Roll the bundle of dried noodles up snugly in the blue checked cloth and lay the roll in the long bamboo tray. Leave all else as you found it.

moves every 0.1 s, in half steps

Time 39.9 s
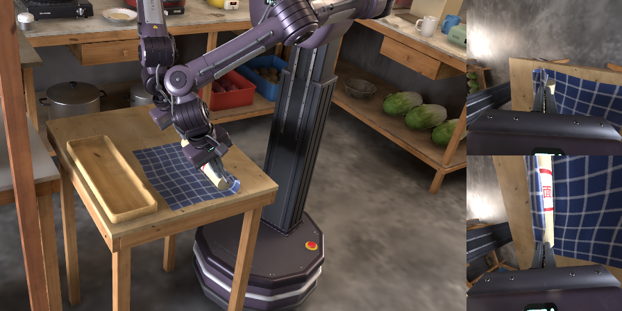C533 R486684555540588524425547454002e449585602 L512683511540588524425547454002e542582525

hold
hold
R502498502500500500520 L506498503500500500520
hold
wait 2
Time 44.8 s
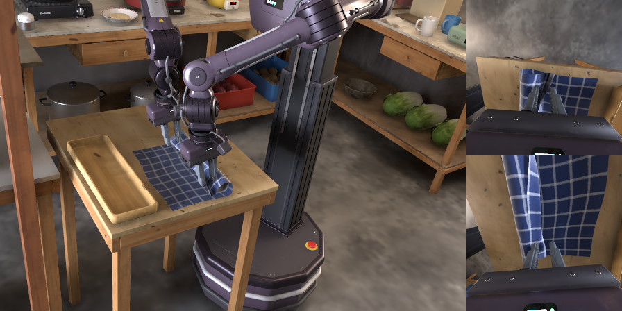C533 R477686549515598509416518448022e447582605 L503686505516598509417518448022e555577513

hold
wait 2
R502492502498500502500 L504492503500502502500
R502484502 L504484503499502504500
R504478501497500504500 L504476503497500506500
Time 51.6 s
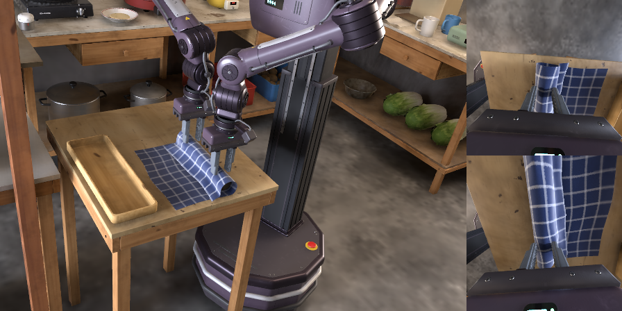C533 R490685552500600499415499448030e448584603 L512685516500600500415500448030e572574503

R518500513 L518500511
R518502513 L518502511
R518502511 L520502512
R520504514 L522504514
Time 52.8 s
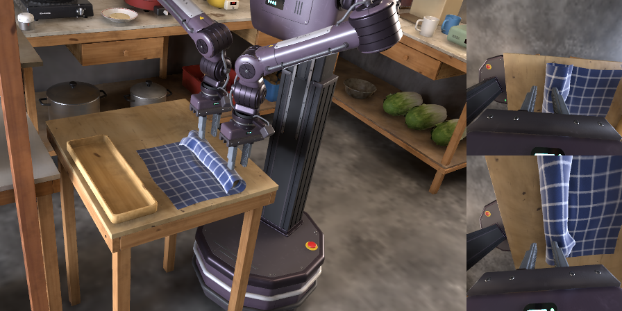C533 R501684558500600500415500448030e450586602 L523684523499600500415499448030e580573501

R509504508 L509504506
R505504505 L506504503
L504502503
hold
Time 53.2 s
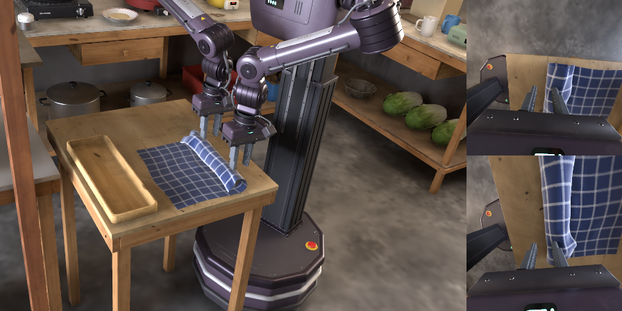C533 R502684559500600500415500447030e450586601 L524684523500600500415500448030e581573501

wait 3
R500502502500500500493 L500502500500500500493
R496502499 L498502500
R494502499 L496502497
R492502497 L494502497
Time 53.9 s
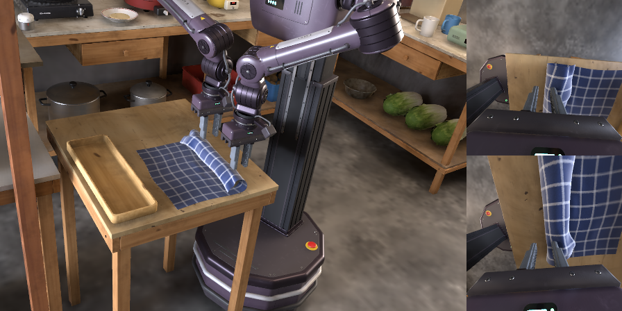C533 R502684559500600500415500447030e450586602 L524684523499600500415500448024e581573501

R492502497 L492498497
R492500497 L490500496
R489502494 L489502494
R487502492 L489502494
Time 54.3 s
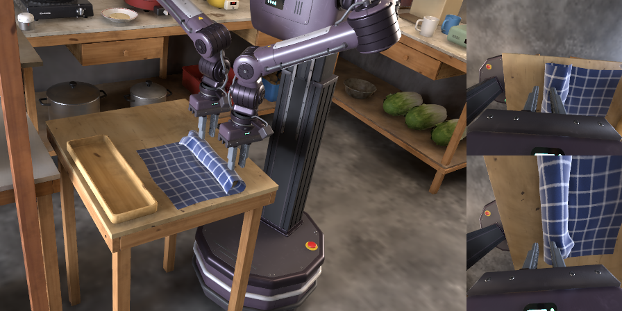C533 R500684558500600500415500447023e449585602 L521684522499600500415500448023e580573501

R485502491 L487502494
R485502491 L487502494
R487500492 L487500494
R485500491 L485502491
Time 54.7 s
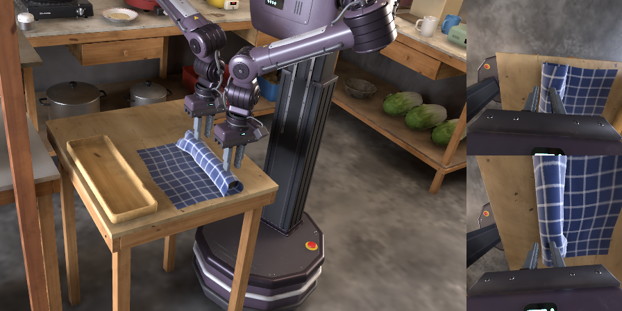C533 R497684556500600500415500447023e449585603 L518684520500600500415500448023e578574502

R485502491 L485502491
R485502493 L487502494
R485502493 L487502492
R485504491 L487504492
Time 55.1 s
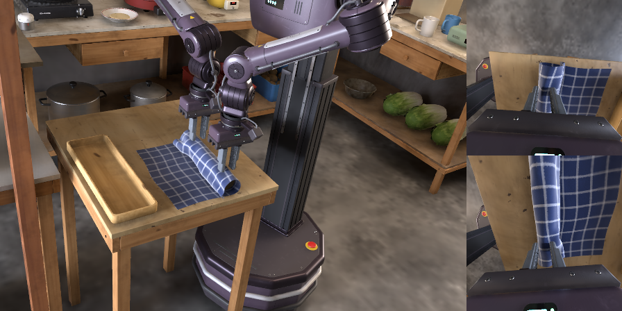C533 R494684554500600500415500447023e448585603 L515684518499600500415500448023e575574502

R487502494 L487504492
R489500494 L489502494
R487498494 L489498494
R487498492 L489496494
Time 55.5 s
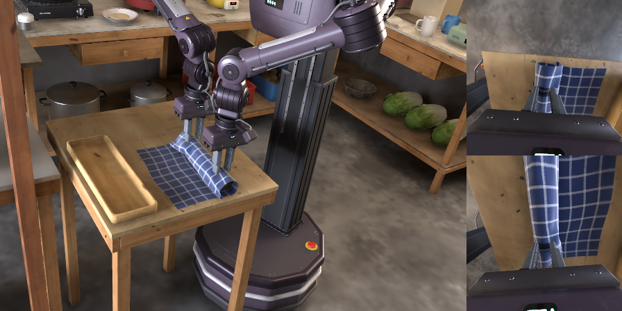C533 R490684552500600500415500447023e448584604 L512684516500600500415500448023e573574503

R487498494 L487498492
R489498494 L489500494
R489500494 L489500494
R491502494 L491502494
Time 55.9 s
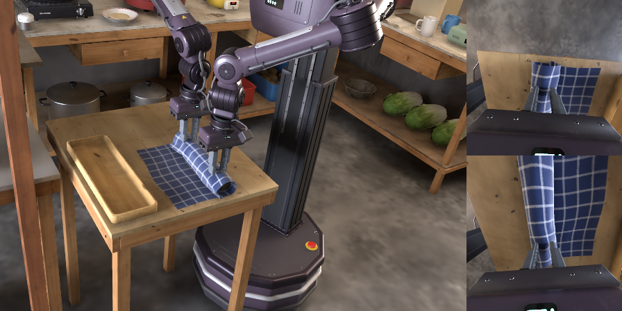C533 R487684550500600500415500448023e448584604 L509684514500600500415500448023e571575504

R494502497 L494502497
R498502500
hold
hold
hold
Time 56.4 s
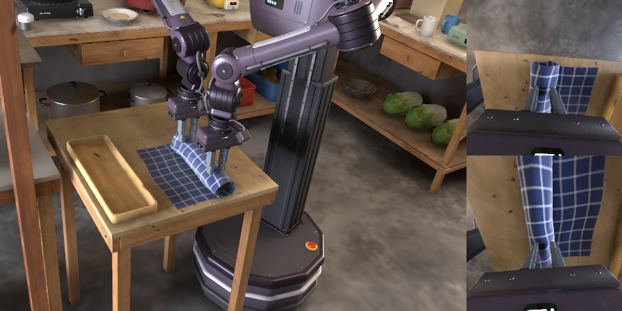C533 R486684549500600500415500447023e448584604 L508684514500600500415500448023e570575504

R498502500 L500502500
R496502499 L496502497
R492502497 L492500497
R491502494 L491500494
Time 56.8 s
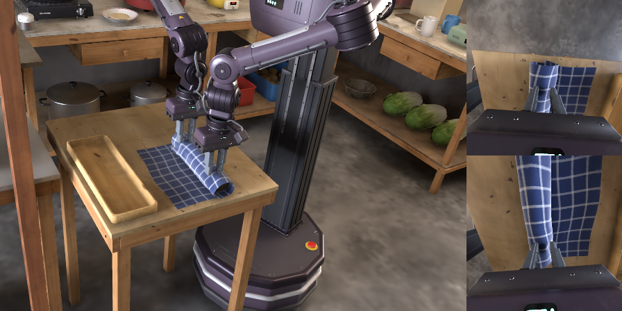C533 R485684548500600500415500448023e448584604 L507684513500600500415500448023e570575505

R489500494 L489500494
R489500494 L489500494
R487500494 L487500492
R485502491 L485502491
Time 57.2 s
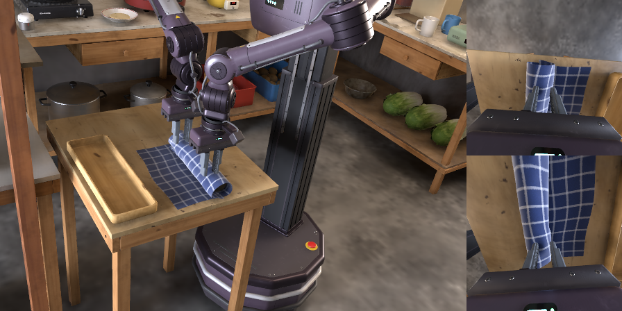C533 R482684547500600500415500447023e448583604 L504684511500600500415500448023e567575506

R483502491 L485502491
R485504491 L487504492
R487504492 L487504492
R489502494 L489504494
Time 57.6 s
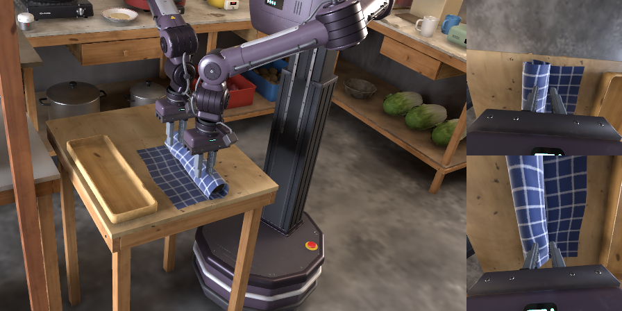C533 R478684545500600500415500448023e448583604 L500684509500600500415500448023e565576507

R491502494 L491502494
R491502494 L493504495
R492502497 L494502497
R494500497 L496502497
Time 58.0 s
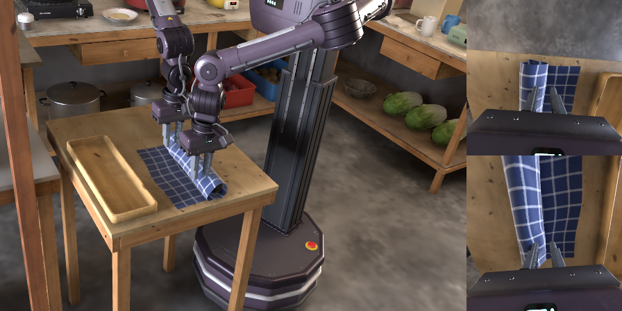C533 R476685543500600500415500447023e448583604 L498684508500600500415500448023e563576508

hold
hold
hold
R504492503 L506494503
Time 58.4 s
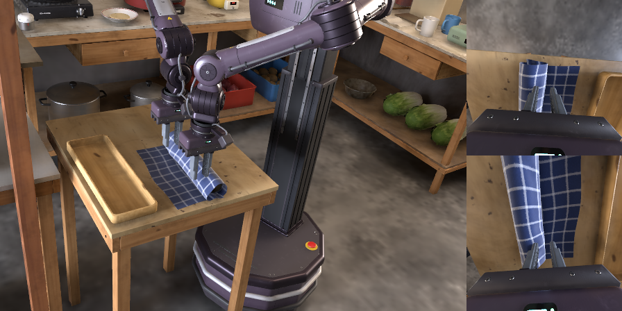C533 R476685543500600500415500447023e448583604 L498684508500600500415500448023e562577508

R505486505 L507488505
R509484506 L513486508500500500500
R516484511 L520486512
R528488517 L529490517
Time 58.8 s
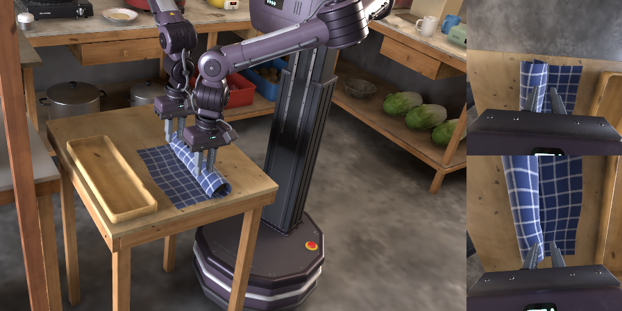C533 R478681545500600500415500447023e447582604 L501681509500600500415500448023e565575507

R537494523 L537494523
R540500525 L539498523
R539502523 L537500523
R533504520 L531504520
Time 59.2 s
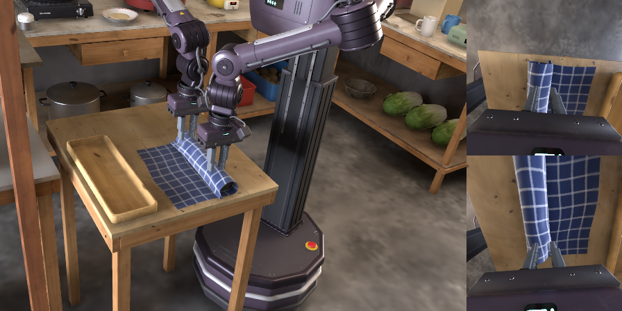C533 R487681550500600500415500448023e447583605 L509681514500600500415500448023e571574504

R526504517 L526506515
R520506514 L520506514
R514504511 L514504511
L509502506
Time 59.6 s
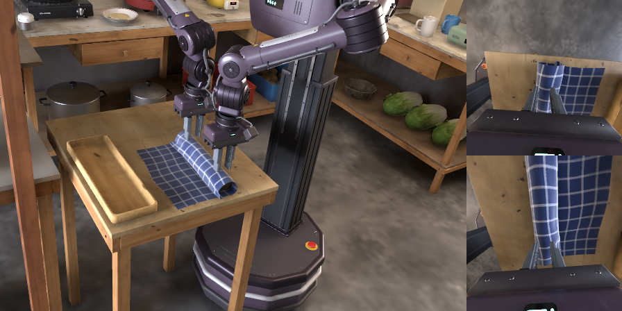C533 R490683552500600500415500447023e448585604 L512683516500600500415500448023e574575503

hold
hold
hold
R506500503 L505496505
R511498508 L511496508
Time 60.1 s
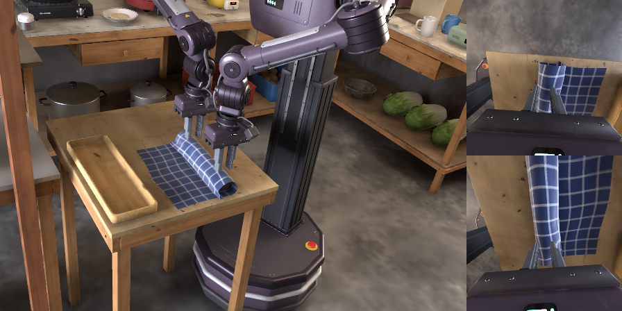C533 R491683552500600500415500447023e448585604 L513683517500600500415500448023e575575503

R518498511 L515496509
R520498512 L518496511
R522500514 L518498513
R520500514 L518500511500500498500
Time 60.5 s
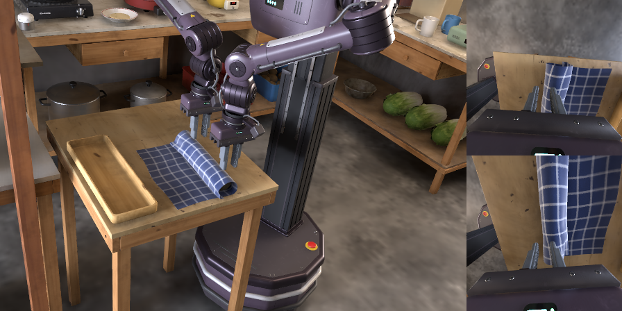C533 R495683555500600500415500447023e448586604 L517682519500600500415500448023e577575502

R516504511 L515504509
R511506506 L509506508
L505504505
R502500502
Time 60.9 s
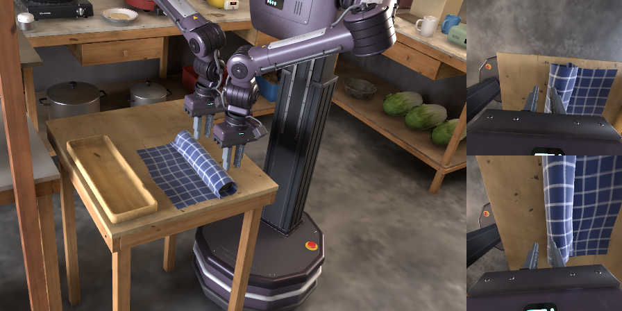C533 R497684556500600500415500447023e449587603 L518683520501600500415501448023e578575501

hold
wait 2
R500500502 L502500502
L502502502
R502502502
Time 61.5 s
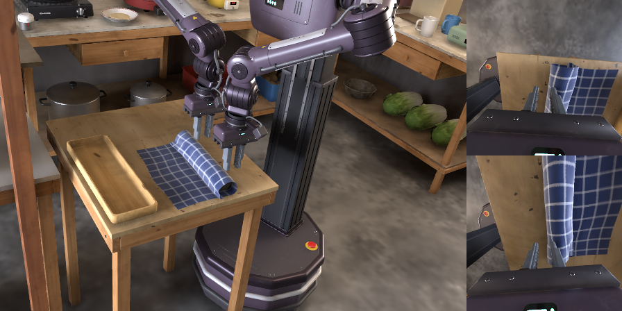C533 R497684556500600500415500447023e449587604 L519684520501600500415501448023e578575501

hold
R502502500 L500502502
hold
R500500502
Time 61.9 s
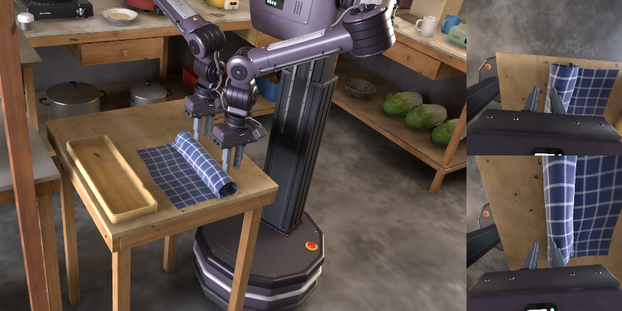C533 R497684556500600500415500447023e449587603 L518684520501600500415501448023e578576502

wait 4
R502500502 L502500500
hold
R502502502 L502502502
L502502502
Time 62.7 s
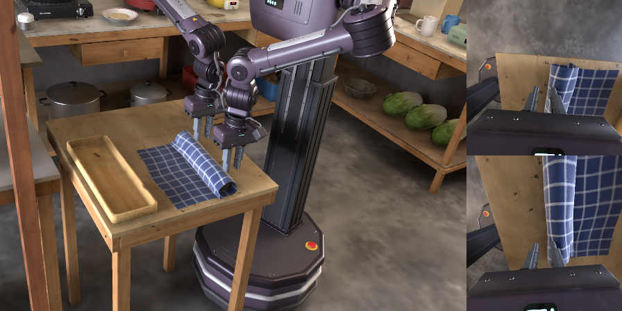C533 R497685556500600500415500447023e449587603 L518685520501600500415501448023e578576502

hold
R500500500 L502500502
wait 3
R502500502
L500500500
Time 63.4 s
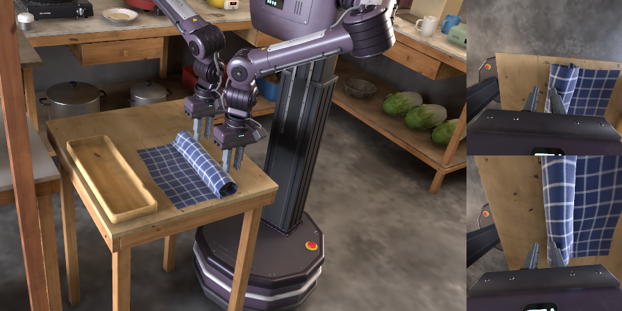C533 R497685556500600500415500448023e449587603 L519685520501600500415501448023e578576502

R500502502 L500502500
hold
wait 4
R500500500
R496500499 L496500499
